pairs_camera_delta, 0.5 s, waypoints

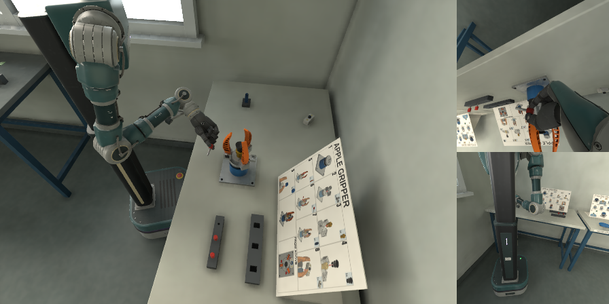R -69 -25 965, 38 70 -60, 48 40 78, 2, tips 15 35 125, 16 59 126, 7 45 65, -10 42 58, -22 41 53. Base. Camera 1653, -1 -61 -79

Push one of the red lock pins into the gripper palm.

position x=+75 y=-29 z=+24 rotation rx=-15.0 ry=-15.8 rz=-0.1 grip=-1 thumb thumb_x=+1 thumb_y=+10 thumb_z=-3 index index_x=+1 index_y=-9 index_z=-3 middle middle_x=+0 middle_y=+0 middle_z=+0 ring ring_x=+0 ring_y=+0 ring_z=+0 little little_x=+0 little_y=+0 little_z=+0 | base forward=+0 left=+0 turn_left=+0.0
